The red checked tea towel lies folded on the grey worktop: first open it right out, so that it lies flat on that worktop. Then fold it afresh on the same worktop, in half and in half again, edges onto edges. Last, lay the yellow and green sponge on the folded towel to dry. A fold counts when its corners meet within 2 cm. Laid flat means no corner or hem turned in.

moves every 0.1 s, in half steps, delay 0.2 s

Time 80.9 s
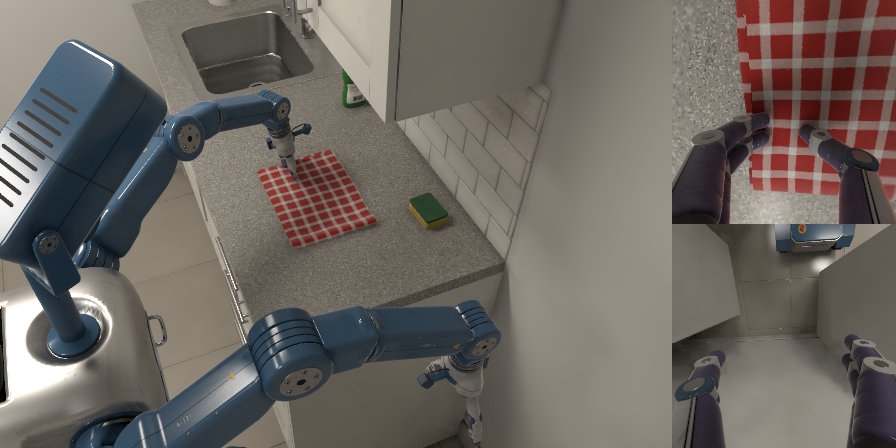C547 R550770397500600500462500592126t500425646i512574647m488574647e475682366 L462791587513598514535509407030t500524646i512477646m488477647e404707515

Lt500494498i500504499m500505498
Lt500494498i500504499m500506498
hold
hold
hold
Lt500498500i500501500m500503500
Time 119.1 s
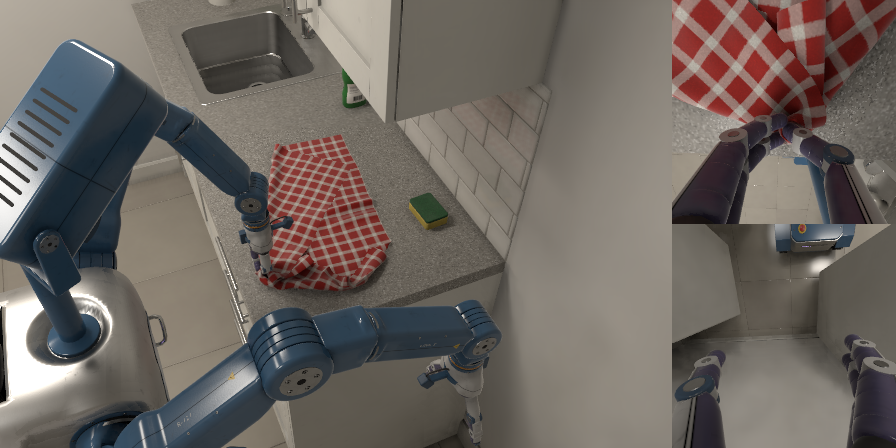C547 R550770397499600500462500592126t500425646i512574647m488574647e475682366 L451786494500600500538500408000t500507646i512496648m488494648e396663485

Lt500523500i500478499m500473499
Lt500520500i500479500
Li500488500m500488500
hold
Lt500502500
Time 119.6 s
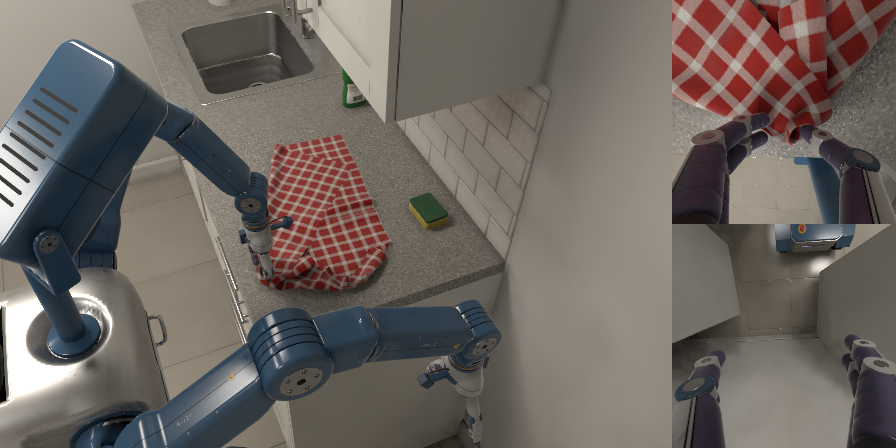C547 R550770397500600500462500592126t500425646i512574647m488574647e475682366 L451786494500600500538500408044t500531645i512471646m488469646e396663485

hold
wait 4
L494482502
L497464505502500499500
L500446510502500496500
L506436513502498493500
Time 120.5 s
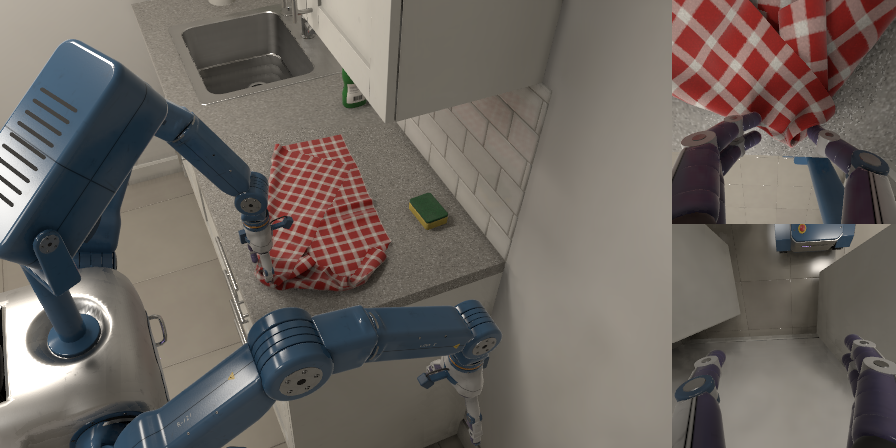C547 R550770397499600500462500592126t500425646i512574647m488574647e475682366 L451784494501600500538500408050t500534645i512467646m488467647e394662484

L509436518504498492500
L514440524507498492500
L521446529508498491500
L528446534507496489500
L533452540508494488500
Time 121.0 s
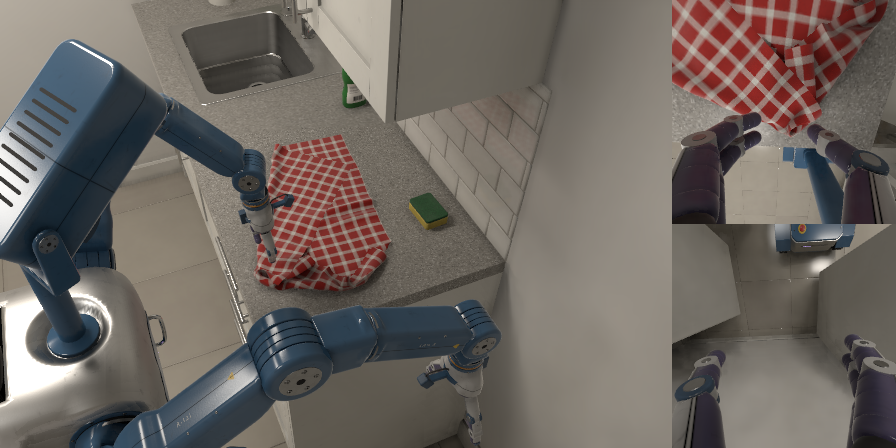C547 R550770397500600500462500592126t500425646i512574647m488574647e475682366 L455769498507600504539501408050t500534645i512467646m488467647e385658481

L538454547510494487500
L544460552511492486500
L550466555511492486500
L542478549510492487500
L531486539508494491500
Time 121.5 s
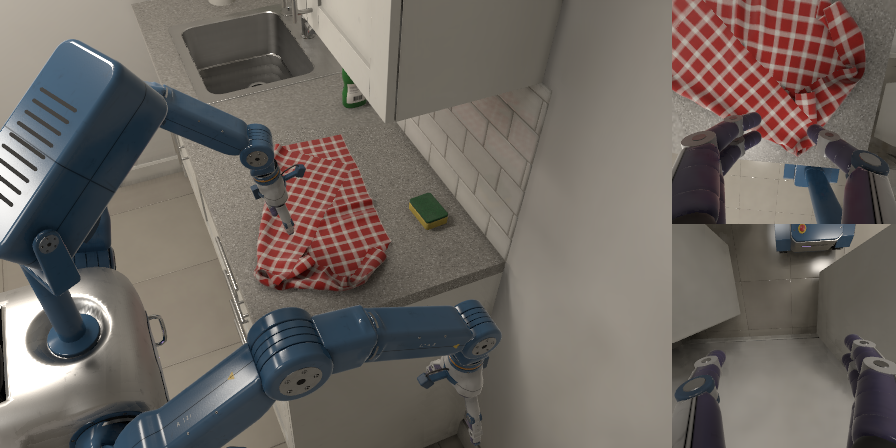C547 R550770397500600500462500592126t500425646i512574647m488574647e475682366 L467758510518598512544503410050t500534645i512467646m488467647e386658481

L515492521505496493500
hold
hold
hold
hold
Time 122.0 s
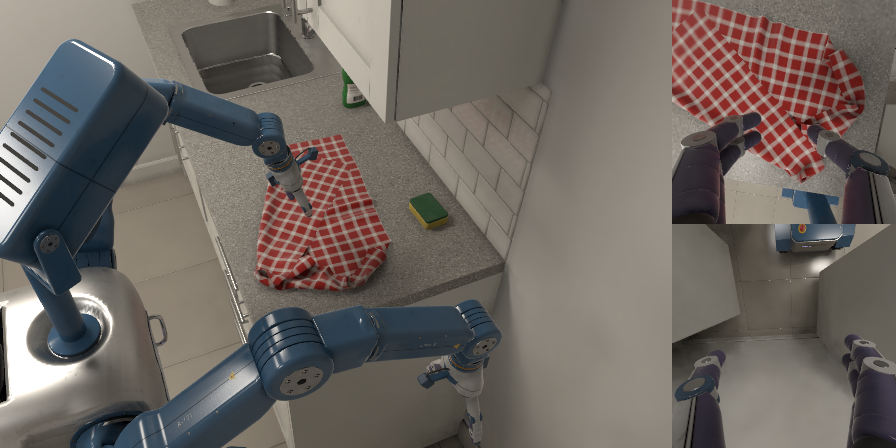C547 R550770397500600500462500592126t500425646i512574647m488574647e475682366 L473755516523596517547504412050t500534645i512467646m488467647e388659482

hold
L498502517502500499500t500498500i500501500m500502500
L503506536503500497500t500493499i500505499m500506499
L510514556506498495500t500497500i500502500m500502500
L515518573508496494500t500491499i500507499m500507499
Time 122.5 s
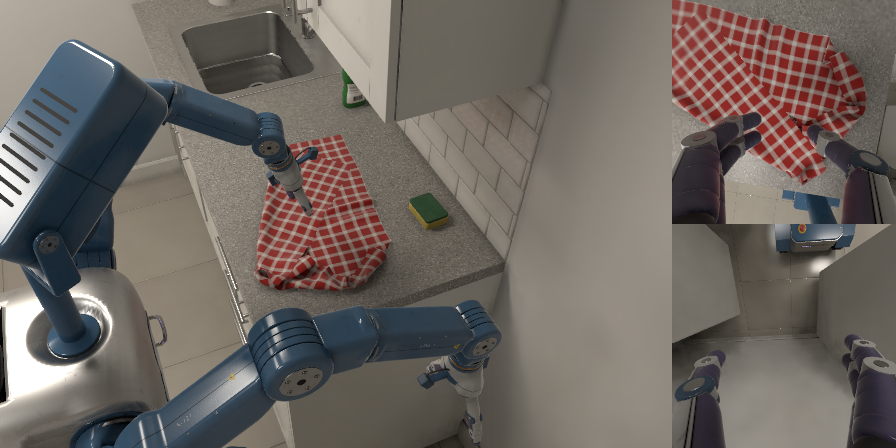C547 R550770397500600500462500592126t500425646i512574647m488574647e475682366 L474756519524595518547505412047t500533645i512468646m488469647e388660484

L518522580508496494500t500501501i500499501m500499501
L518522580509496495500m500499500
L517524581511494494500
L514522578511494491500i500499500
L514524581511496491500t500501500
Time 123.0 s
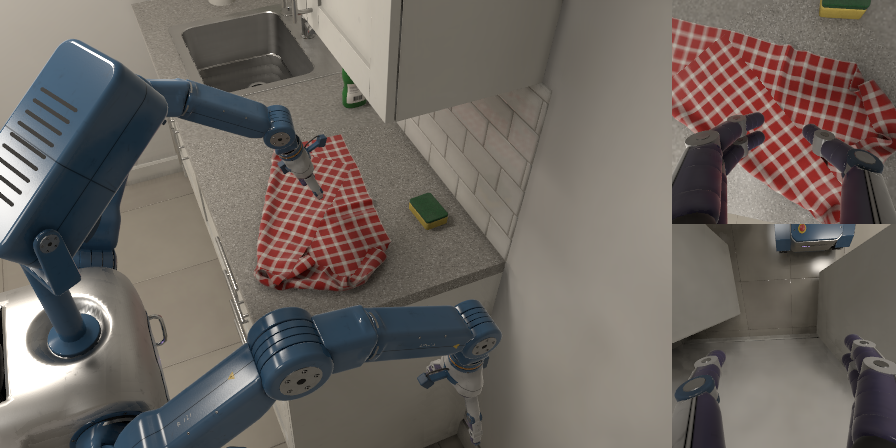C547 R550770397500600500462500592126t500425646i512574647m488574647e475682366 L481762539528593524550508414043t500530646i512470647m488470646e394669494

L516524580509496492500
L516528580509496492500
L516528574509496492500
L515530576511496491500
L515528576511494491500
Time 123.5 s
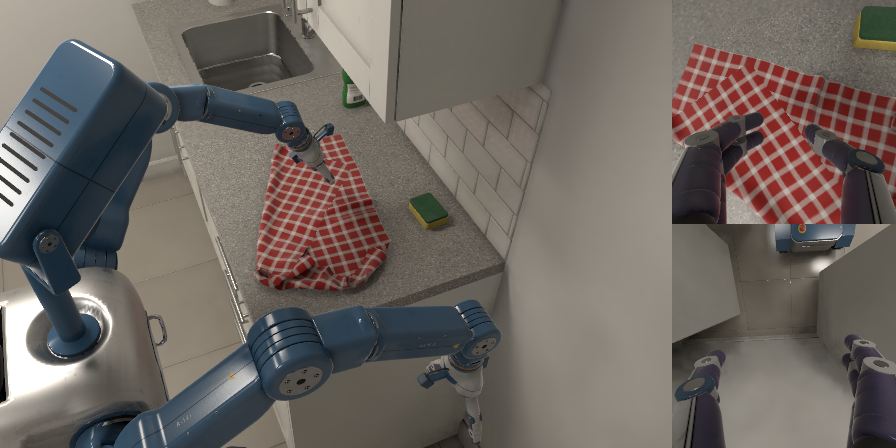C547 R550770397500600500462500592126t500425646i512574647m488574647e475682366 L487769560533589532553510416045t500531646i512470647m488470646e401680502

L515530576509494492500
L515532576509496492500
L514532571511496491500
L511530568511494491500
L507524556509496492500
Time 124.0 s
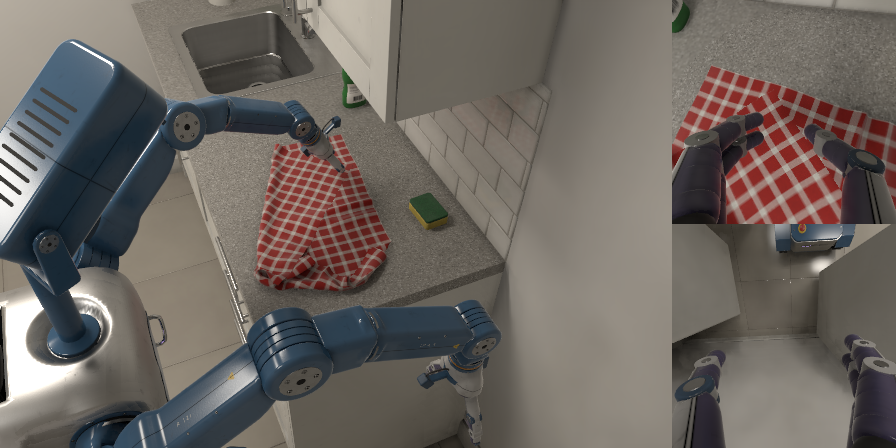C547 R550770397500600500462500592126t500425646i512574647m488574647e475682366 L493778580537584539557513419045t500531646i512470647m488470646e411695506

L503518539506496495500
L497508518505498496500
hold
hold
hold
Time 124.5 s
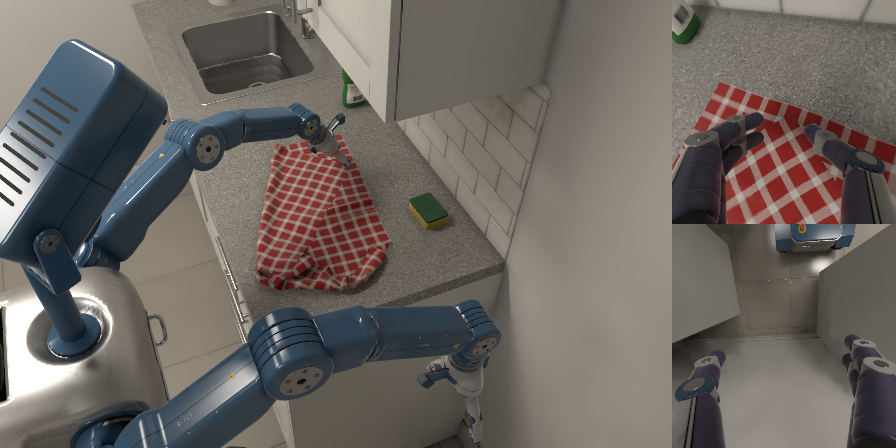C547 R550770397500600500462500592126t500425646i512574647m488574647e475682366 L496782590540581543559513420045t500531646i512470647m488470646e416706508

hold
hold
L479508499501500502500
L473518501500502500500
L474526500
L482524497
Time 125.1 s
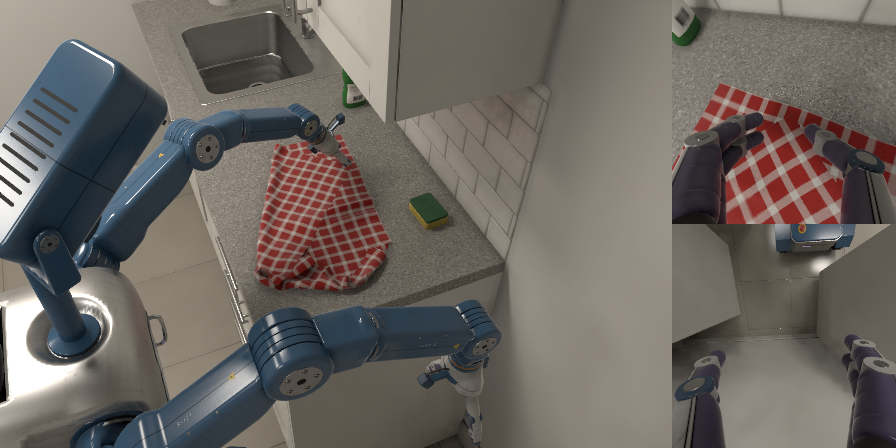C547 R550770397499600500462500592126t500425646i512574647m488574647e475682366 L495784590540581543558514420045t500531646i512470647m488470646e415707509

L486522496
L488516494
L488512494
L485508494
L485502494
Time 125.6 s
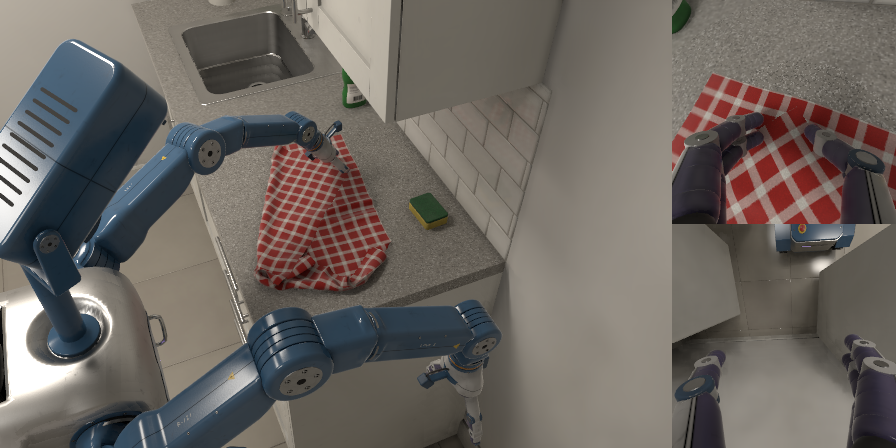C547 R550770397499600500462500592126t500425646i512574647m488574647e475682366 L494790591541581542557513419045t500531646i512470647m488470646e416711509

hold
hold
L485498494503500503500t500495500i500505500m500505500
L485498494504502505500
L485498494504504505500t500495500i500505500
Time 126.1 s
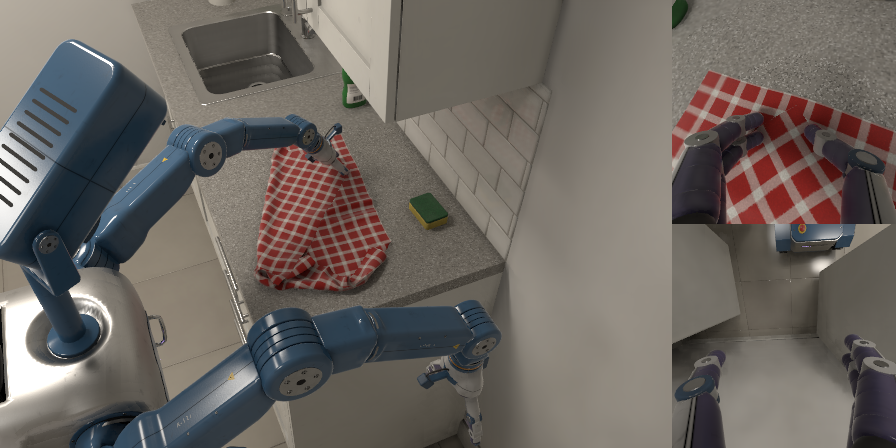C547 R550770397500600500462500592126t500425646i512574647m488574647e475682366 L494791591541581542558513419044t500531646i512470647m488470646e416711509

L485498494504504505500t500498500i500501500m500501500
Lt500495499i500504500m500503500
Lt500492498i500506499m500506499
Lt500492498
L488498494t500502500i500499500m500500501
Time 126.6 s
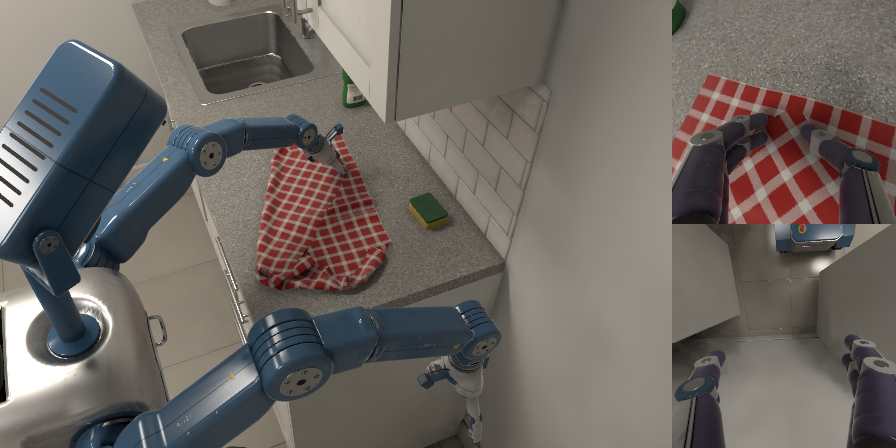C547 R550770397500600500462500592126t500425646i512574647m488574647e475682366 L494791591540581542554516418033t500525645i512476647m488475646e416711509

Lt500505502m500498501
Lm500497501
Lt500504501
Lt500504501
L485498494t500509501i500495500m500494500
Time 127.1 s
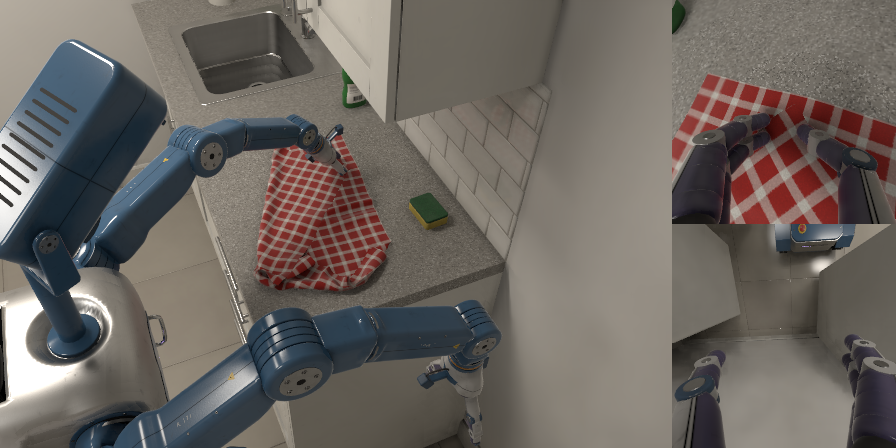C547 R550770397500600500462500592126t500425646i512574647m488574647e475682366 L494791591540581543554516418030t500523645i512476646m488476647e417711509

L484498493500496500500t500513501i500493500m500493500
L482498494497494497500t500513500
L482498494497494497500t500512500
L483500495499494498500
hold
L486502496t500503501
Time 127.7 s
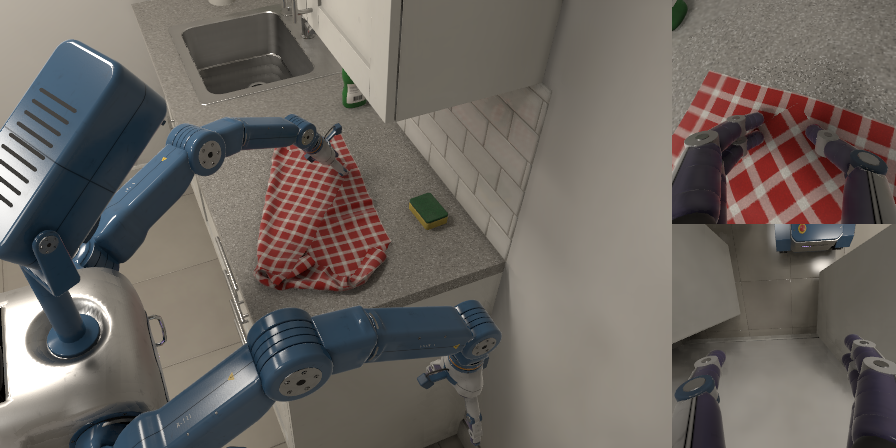C547 R550770397500600500462500592126t500425646i512574647m488574647e475682366 L494791591541581542557514419049t500535645i512470646m488469647e416710509

L488502494500498500500t500502501
Lt500501501
Lt500501501
Lt500501501
Lt500497501i500505500m500505500
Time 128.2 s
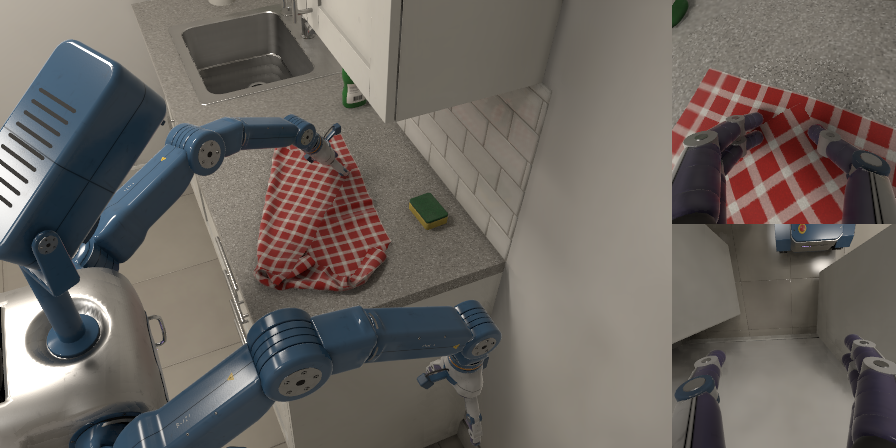C547 R549770397500600500462500592126t500425646i512574647m488574647e475682366 L494791591541581542558512419049t500535646i512469646m488469647e416710509

L487502497503500503500t500495500
L487502497504502505500t500495500m500505500
L486502496505502506500t500494499i500503500
L485502497504502505500t500494500
Lt500499500i500501500
Lt500496499i500503499m500504499
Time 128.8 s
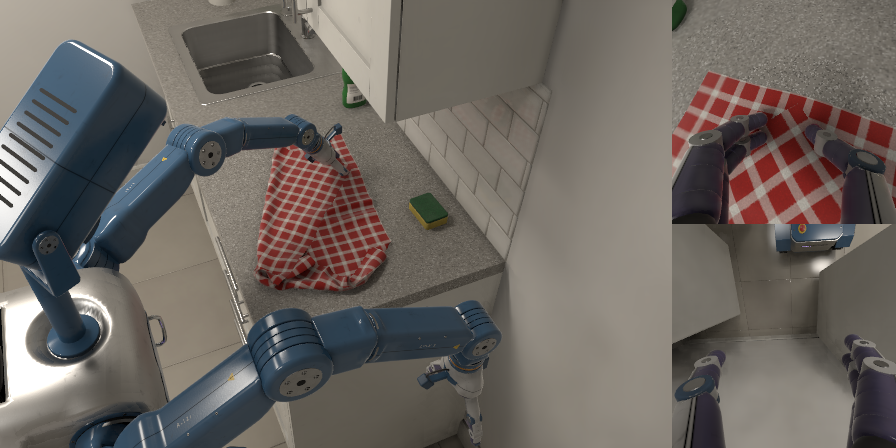C547 R550770397500600500462500592126t500425646i512574647m488574647e475682366 L494791590541581542556515418039t500531646i512474646m488474647e416711509

Lt500493498i500506499m500507498
Lt500492498i500506499m500507498
Li500505499m500505499
L485496494t500502502i500496501m500495502
L485490494t500505502m500493502
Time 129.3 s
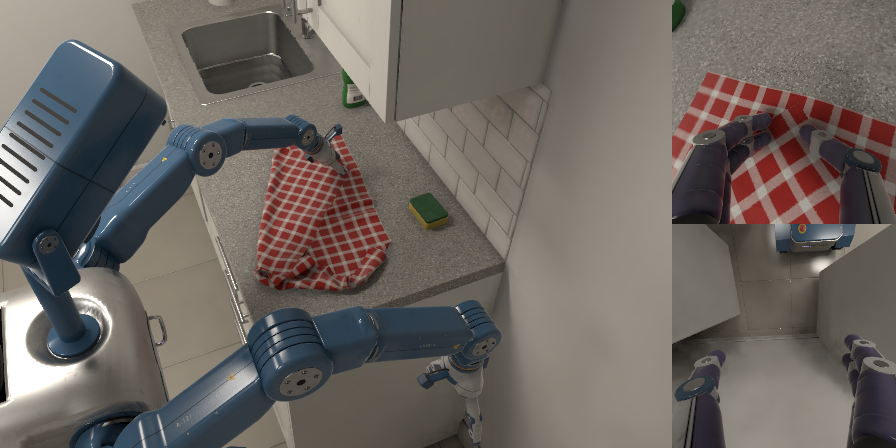C547 R550770397500600500462500592126t500425646i512574647m488574647e475682366 L494791591541581542555515418026t500523644i512480646m488480645e416711509

L486486496m500493502
L486484496
L486486496t500501500m500499500
Lt500499500m500501499
Lt500499500
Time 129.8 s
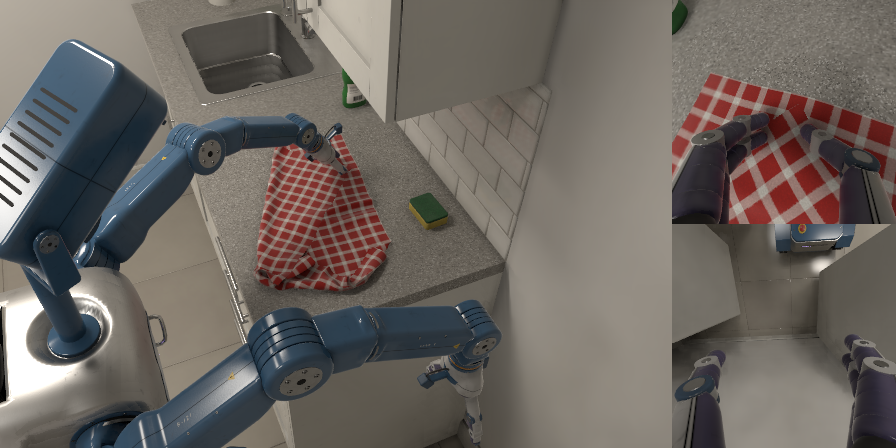C547 R550770397499600500462500592126t500425646i512574647m488574647e475682366 L494790591540581542555516418035t500527646i512476647m488474647e416709509

hold
Lt500506500i500493500m500494500
L484494493497498500500t500518500i500482500m500482500
L480492491493498501500t500521500i500478500m500479500
L472492491487496503500i500483500
L470494488485498504500
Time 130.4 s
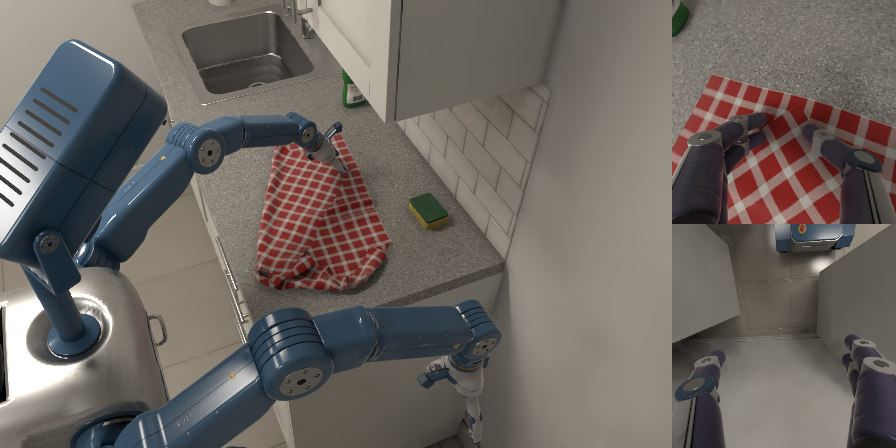C547 R550770397499600500462500592126t500425646i512574647m488574647e475682366 L494789591540582541555514418053t500536646i512466647m488466647e415710509

L472498487487498503500
L476500486491498502500
L480506488
L483512488
L484514490
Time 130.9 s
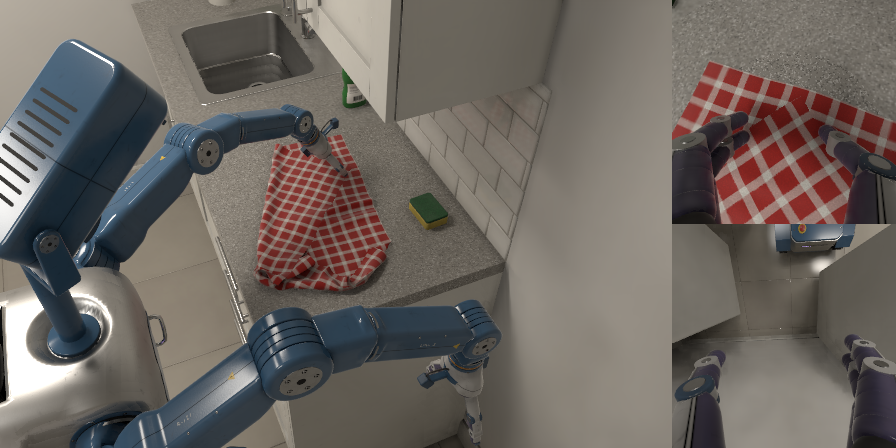C547 R550770397500600500462500592126t500425646i512574647m488574647e475682366 L491789590539586533556507417077t500548646i512453647m488453646e414711510

L485508491
hold
L484500490
hold
hold
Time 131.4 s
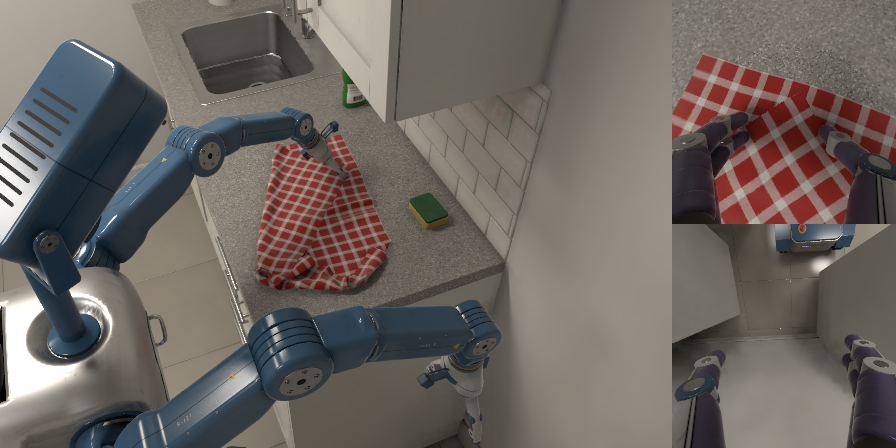C547 R550770397500600500462500592126t500425646i512574647m488574647e475682366 L491791590539586533556507417078t500548646i512453647m488453646e415712510

L484500493501500502500t500495500i500506500m500505500
L484500493503502503500i500510500
L484500490503502503500i500505500m500505500
L484500490503502503500t500495500i500505500m500505500
Li500503500m500505500
Lt500495500m500505500
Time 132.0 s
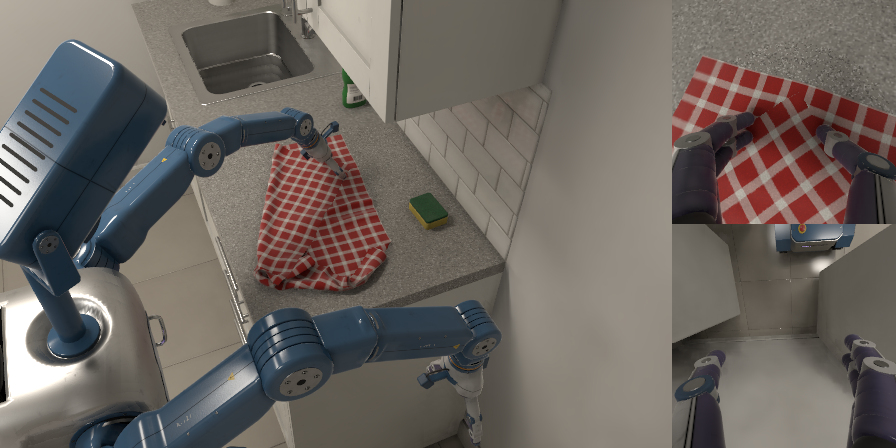C547 R550770397500600500462500592126t500425646i512574647m488574647e475682366 L491791590538586533554508416068t500544646i512460647m488458646e415712510

Lt500495500
Lt500497500i500502500
Lt500494499i500506499m500504500
Lt500492499i500507499m500506500
Lt500491499i500507499m500507499
L485500491496500498500t500494500
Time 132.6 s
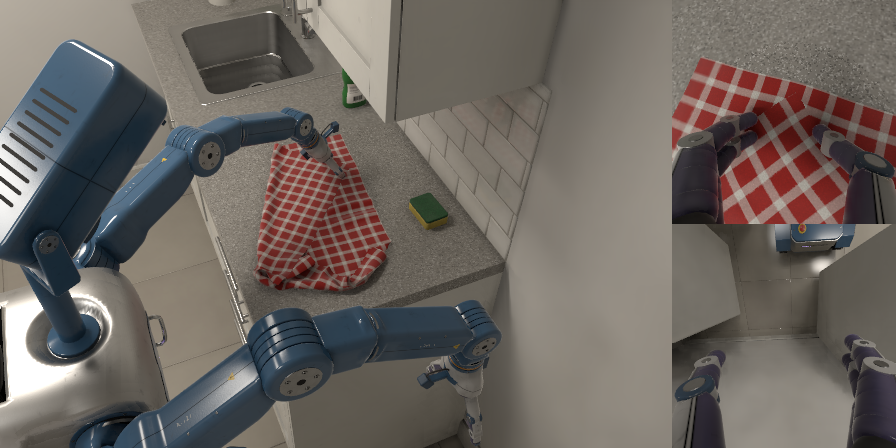C547 R550770397500600500462500592126t500425646i512574647m488574647e475682366 L491791590538586533554508416057t500539645i512465646m488464646e415712510

L485498491495498497500i500503500m500505500
L484498490496498495500
Lt500506501i500493501m500495501
Li500492501m500493501
Lm500492501
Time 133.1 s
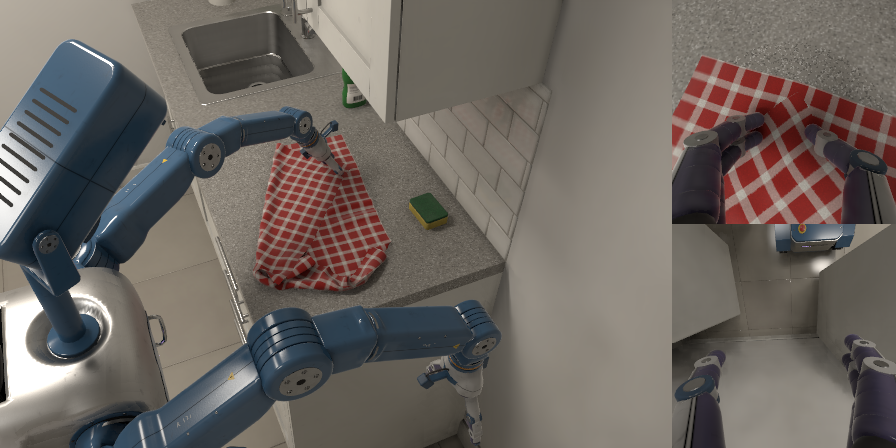C547 R550770397500600500462500592126t500425646i512574647m488574647e475682366 L491791590540586531554505416045t500531645i512471646m488469646e414713511

Lm500493501
hold
Lt500501500
hold
Lt500495500i500505500m500503500
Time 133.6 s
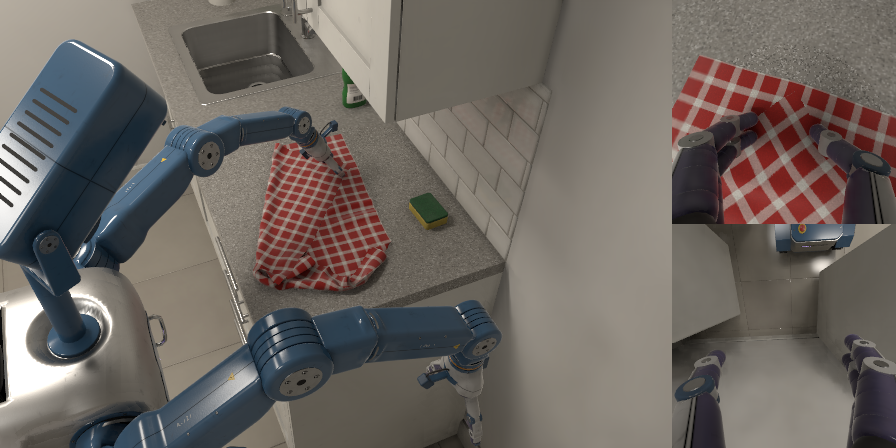C547 R550770397500600500462500592126t500425646i512574647m488574647e475682366 L491791590540586531554505416058t500538646i512463647m488461647e414713511

L482502491498500501500m500505500
L482502491500502503500t500495500i500505500
L484502490501502502500t500496500i500504500m500505500
L486502489501502502500t500498500m500505500
Lm500505500
Lt500498500m500501500
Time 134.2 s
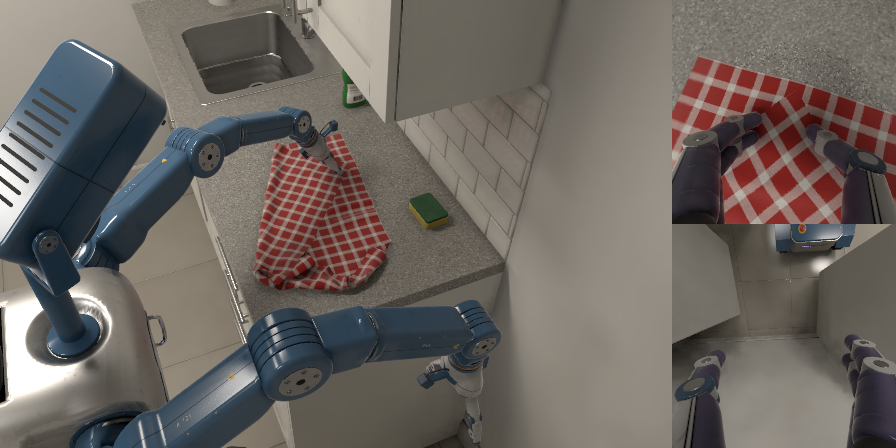C547 R550770397500600500462500592126t500425646i512574647m488574647e475682366 L491791590540586531552506415048t500532646i512469647m488464647e415713511

Lt500494499i500504499m500503499
Lt500492498i500505499m500505499
L484502487500500500500t500495498m500504499
L484500487501500502500t500504500i500498500m500503500
L484500487t500506501m500503501
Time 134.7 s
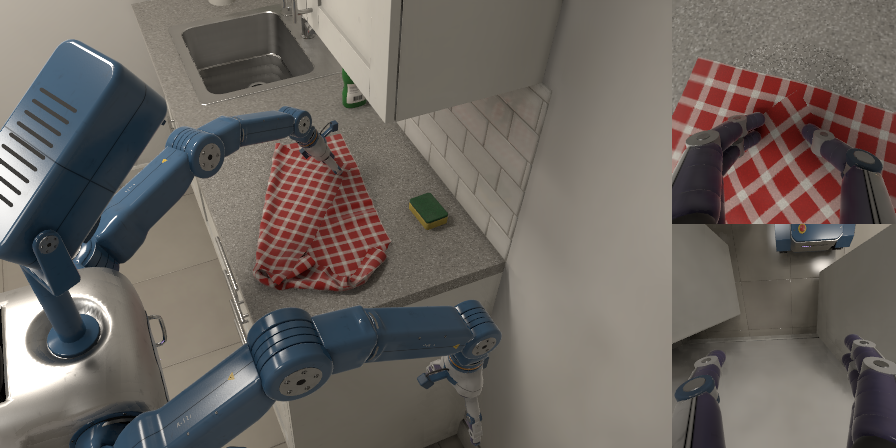C547 R550770397500600500462500592126t500425646i512574647m488574647e475682366 L491791590540586531552507415038t500526645i512473646m488467646e415713511

L486500489501498502500m500503501
hold
L486502489m500503500
hold
hold
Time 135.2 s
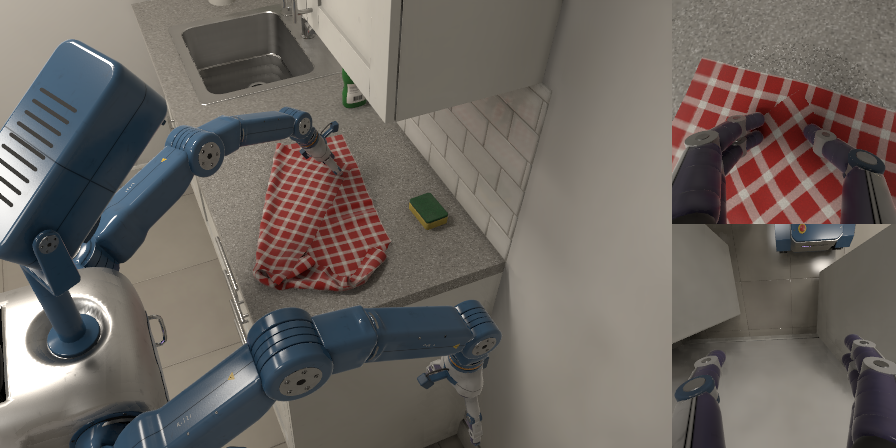C547 R550770397500600500462500592126t500425646i512574647m488574647e475682366 L491791590540586532551508415043t500531645i512471646m488469647e415713511

L482502491500502503500t500496500i500504500m500506500
L481502495t500497500i500502500m500503500
L481502495501502502500t500494499i500504500m500505499
L481500492501502502500t500492498i500506499m500506498
Lm500506499
Lt500494499i500505499
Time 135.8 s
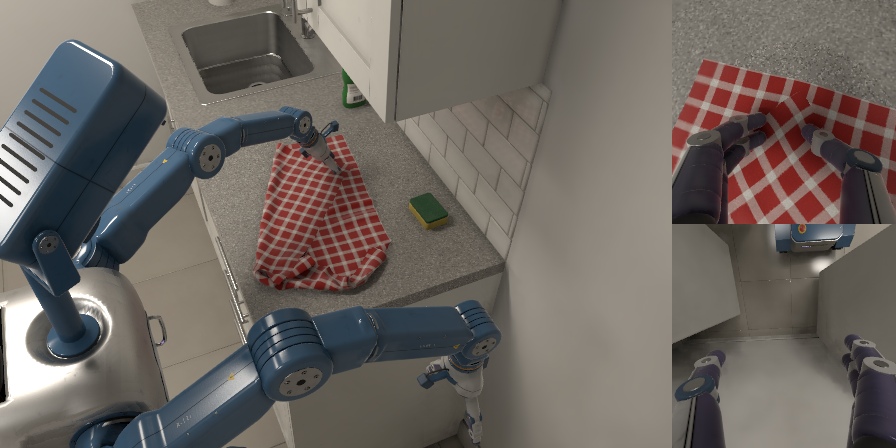C547 R550770397500600500462500592126t500425646i512574647m488574647e475682366 L490791591539586532550510414036t500527645i512474646m488473646e415714511

Lt500504502i500498501m500499501
Lm500498502
Lm500497502
L484500490503500503500
L484502490505500503500
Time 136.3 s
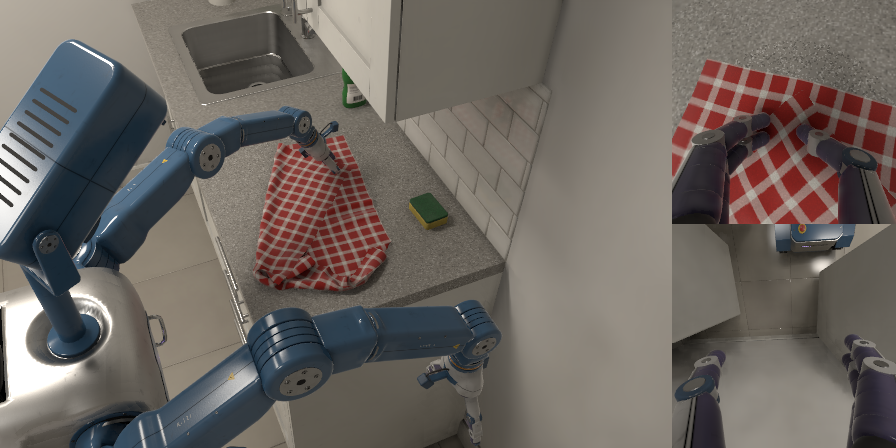C547 R550770397500600500462500592126t500425646i512574647m488574647e475682366 L490791591539586532549510413032t500525645i512476646m488476646e415714511

Lm500498501
Lm500498500
L482502491
Lt500501500
hold
Lt500501500m500500499
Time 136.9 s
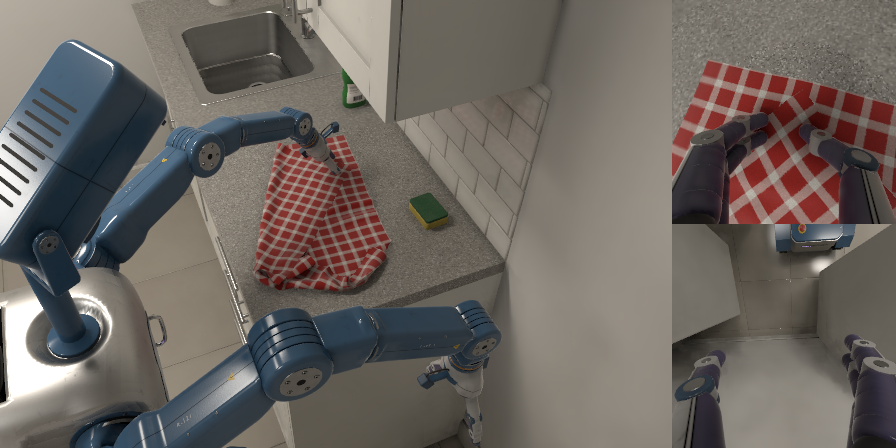C547 R550770397500600500462500592126t500425646i512574647m488574647e475682366 L490791591538586533548512413034t500526645i512475646m488474647e415713511

Lt500496500i500505500m500505500
L481502492504502505500
L478502495505504506500m500505500
L479502496505506506500i500501500m500502500
L479502496505506506500t500497499i500502499m500503499
L482502494t500493498i500505498m500505498
Lt500493498i500506499m500506498
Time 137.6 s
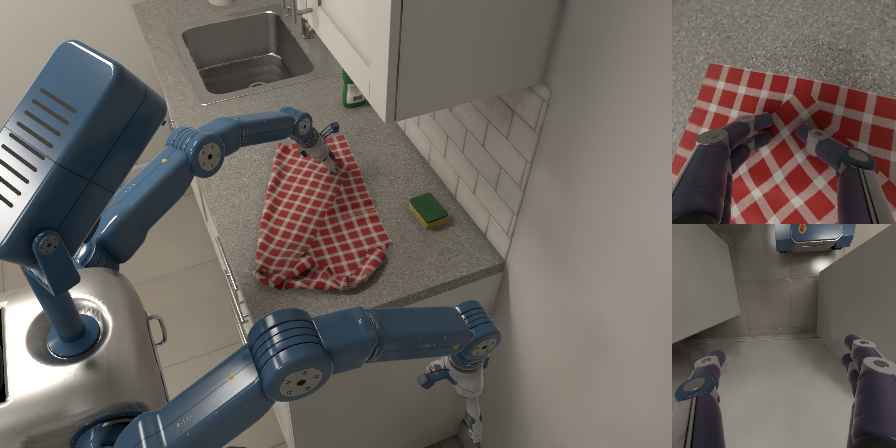C547 R550770397500600500462500592126t500425646i512574647m488574647e475682366 L489791592537586534544516412026t500522645i512480646m488478647e415713511

hold
Lt500496500i500503500m500504500
Lt500497500i500502500m500504500
Li500502500
L484498490i500501500
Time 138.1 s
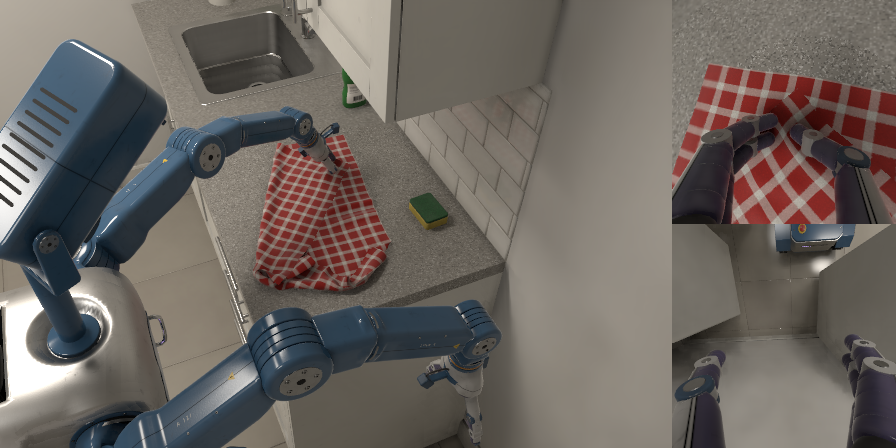C547 R550770397500600500462500592126t500425646i512574647m488574647e475682366 L489791592537586535543517411012t500514643i512486645m488483645e415714511

Lt500501501
Lt500502501m500500501
Li500499501
Lt500502501
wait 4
L482500491503502503500t500499500
L481500492505504503500t500497499i500503499m500503499
L481500492507506505500t500494498i500505498m500505498
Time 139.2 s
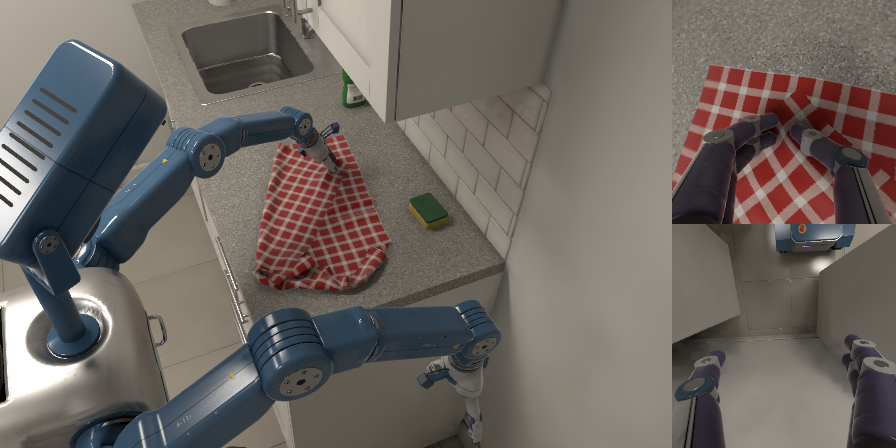C547 R550770397500600500462500592126t500425646i512574647m488574647e475682366 L489791592536586535542518411013t500515645i512486646m488485646e415714511

L481500495505508506500
L482500494504506505500t500498500i500502500m500502500
Lt500502501i500499501m500499501
Lt500502501i500499501m500499501
L482498491t500500501i500501500m500501500
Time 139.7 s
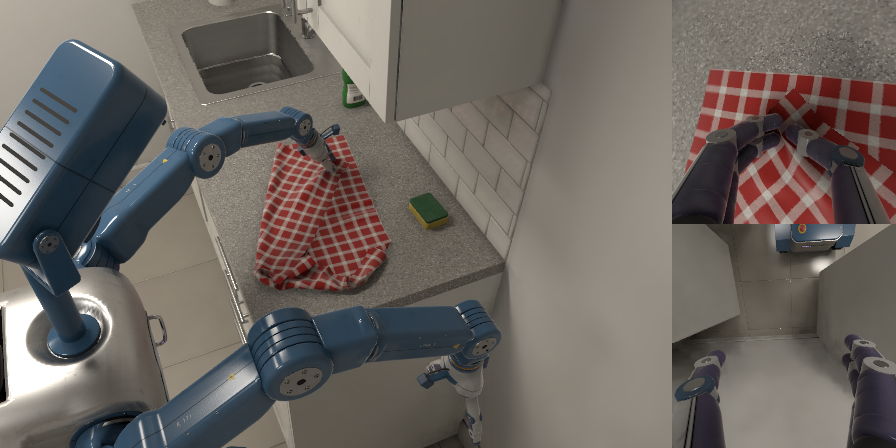C547 R550770397500600500462500592126t500425646i512574647m488574647e475682366 L489791593536586536537523410005t500511643i512489645m488488645e415713511

Lt500499500
Lt500498500i500502500m500502500
L484498493503502503500t500493497i500506498m500506498
L484498493504504505500t500489495i500509497m500510497
Lt500491496i500507497m500508497
Lt500496499i500504499m500505499
L484498490t500495498i500504499m500506498
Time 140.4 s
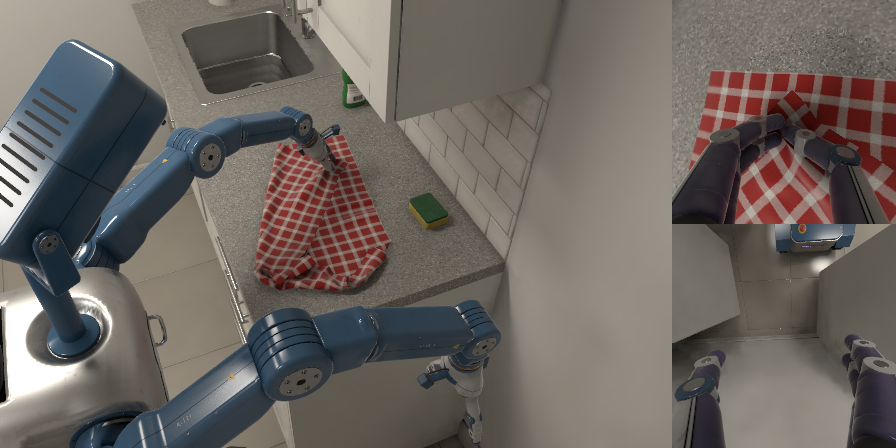C547 R550770397500600500462500592126t500425646i512574647m488574647e475682366 L488791593535586536534524409000t500505641i512495644m488492644e415714511

Lt500497499i500503500m500505499
Lt500494498i500505499m500507498
Lt500493497i500506498m500508497
Lt500491496i500507497m500509497
Lm500510496
L482496491
L481486492500502500500
L477470493t500493497i500505498m500508497
L470450491498504501500t500498500i500501500m500505499
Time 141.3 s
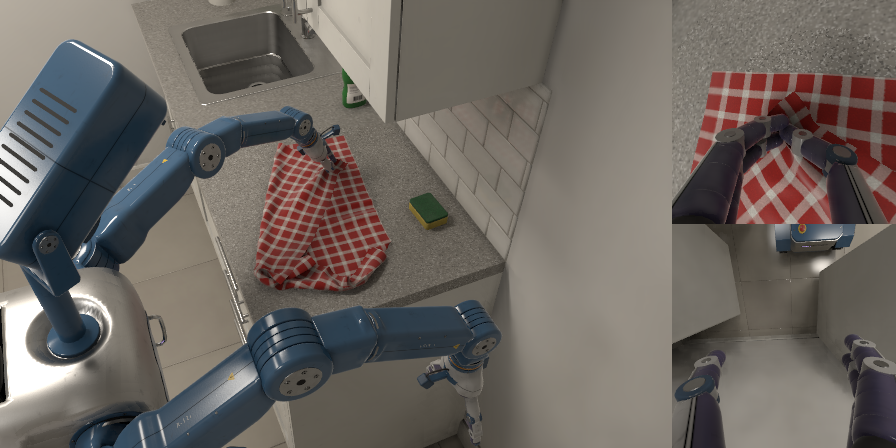C547 R550770397500600500462500592126t500425646i512574647m488574647e475682366 L488791593535586536534524409000t500504642i512497644m488493645e415713511

L462438492497504503500t500499500i500500501m500503499
L457434491495502504500i500501500m500504499
L454438491494500505500t500497499
L450438492495496507500m500504499
L450442492495494507500t500496498i500504498m500505498
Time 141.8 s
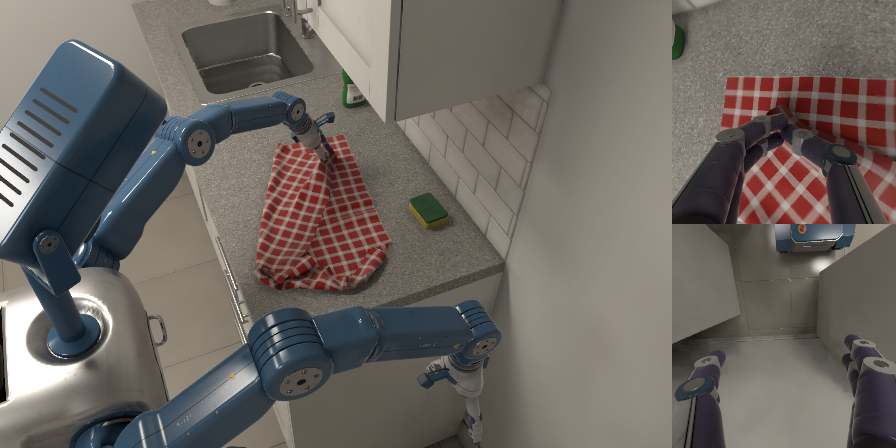C547 R550770397499600500462500592126t500425646i512574647m488574647e475682366 L483778593536588533530522407000t500505643i512496645m488493646e408703512

L460460491497494505500i500503498
L474482493t500495498i500504498m500506498
L485496494500498503500t500496499i500503499m500505498
Lt500497499i500502499m500504498
hold
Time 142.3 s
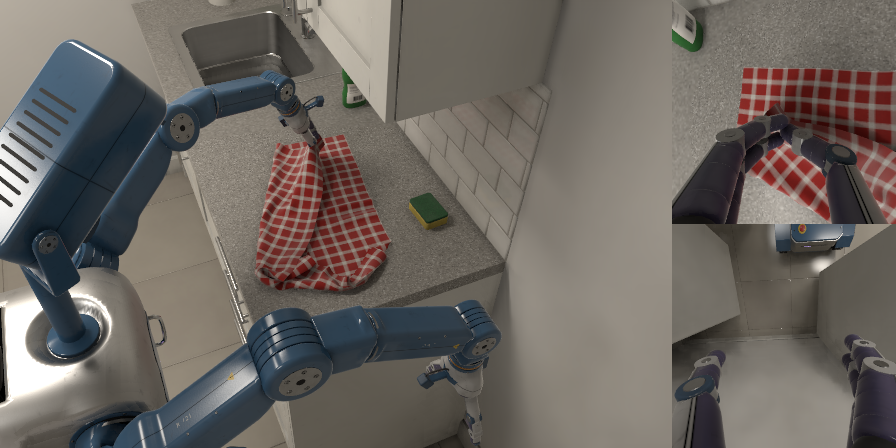C547 R549770397500600500462500592126t500425646i512574647m488574647e475682366 L477769592532590530531520407000t500505643i512497645m488494646e404698512

L485498491
hold
Lm500504499
hold
hold
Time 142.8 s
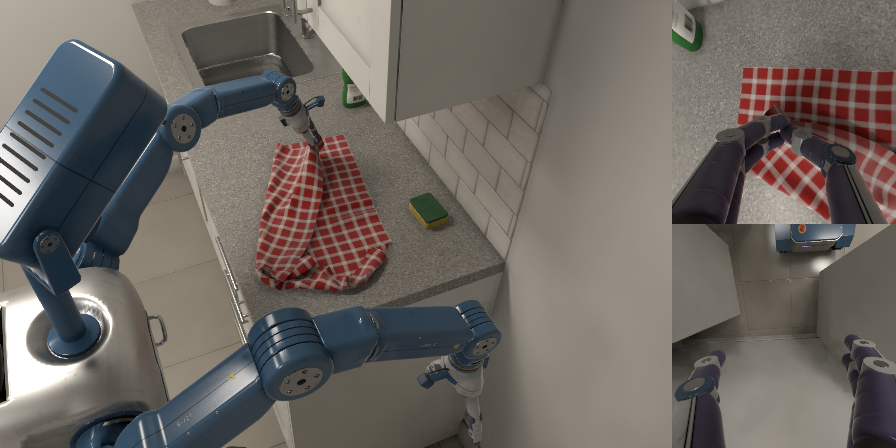C547 R550770397500600500462500592126t500425646i512574647m488574647e475682366 L477769592532590530531520407000t500505644i512496645m488494646e404698512

hold
Lt500496499i500504499m500503499
Lt500495498i500505498m500504498
Lt500493497i500506498m500505498
Lt500492496i500508497m500507497
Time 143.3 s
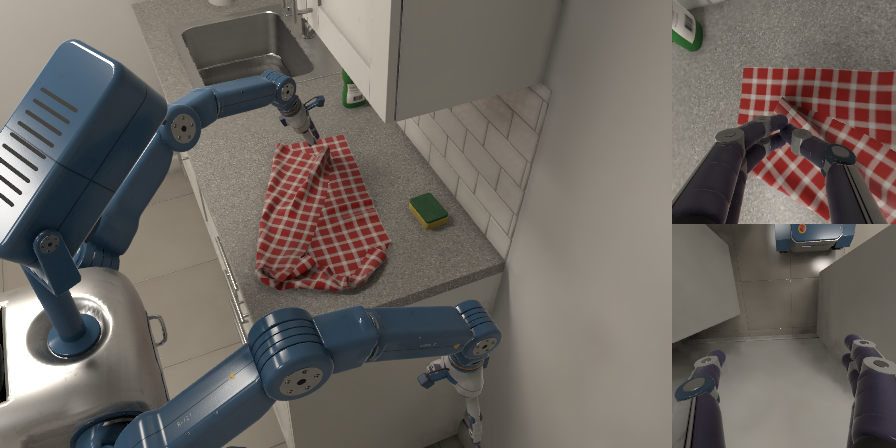C547 R550770397500600500462500592126t500425646i512574647m488574647e475682366 L477769592532590530531520407000t500504643i512496645m488496645e404698512

Lt500490495i500509496m500508496
Lt500489494i500510495m500508496
Lm500508496
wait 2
L487498493499492498500t500490495i500509496
L488498492497486497500t500500499i500500499m500499500
L488498492496478495500t500520503i500482502m500485502
L491498492495470494500t500533503i500469502m500471503
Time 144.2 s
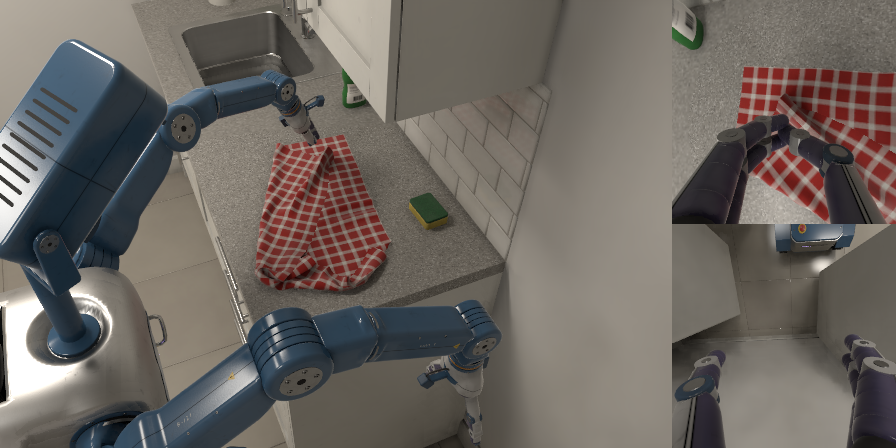C547 R550770397500600500462500592126t500425646i512574647m488574647e475682366 L477770592531590530535519408000t500502643i512497645m488498645e404698512

L491500492495466494500m500466502
L491502492495468494500t500523500i500478500
L491504492495468494500i500487499m500486499
L494502492497468493500i500493499
L494502492498466491500
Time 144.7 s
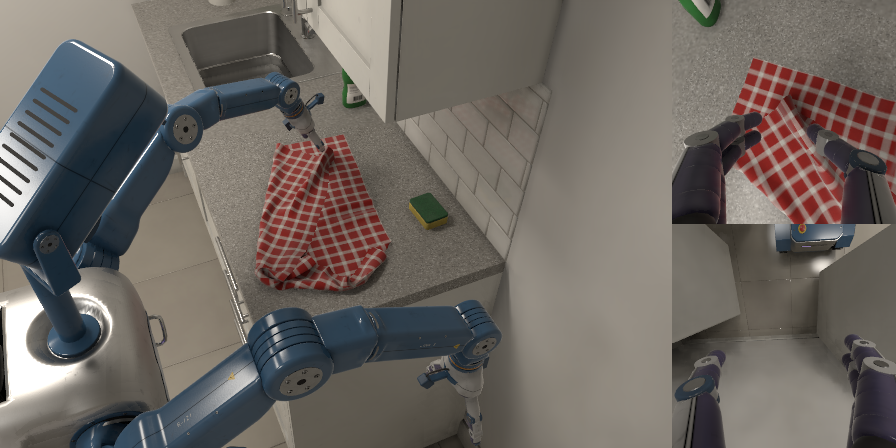C547 R550770397500600500462500592126t500425646i512574647m488574647e475682366 L478770592528590534558512420057t500538646i512464647m488463647e406698511

L495504494498466491500
L493506495498466491500
L496510495500466490500
L498518494501464489500
L499526496501464489500
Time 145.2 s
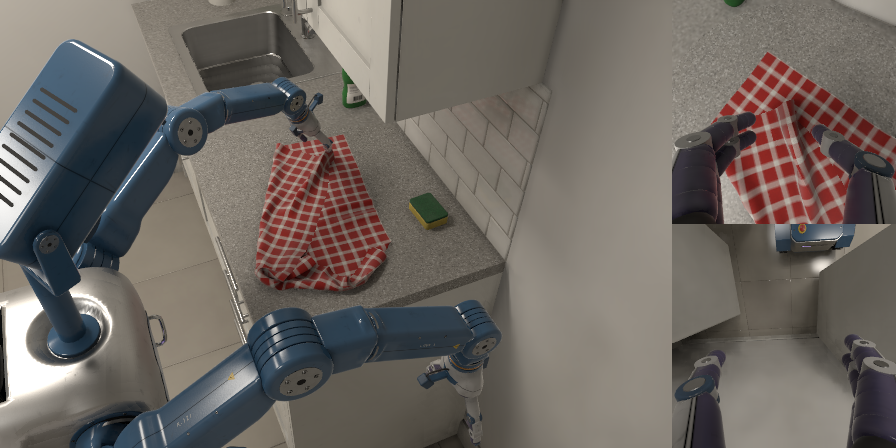C547 R550770397500600500462500592126t500425646i512574647m488574647e475682366 L480772592525588539579504439062t500540645i512461646m488461647e408699510

L499530496500472490500
L497530497499480493500
L496530498499486496500
L494530499500492497500
L491530502
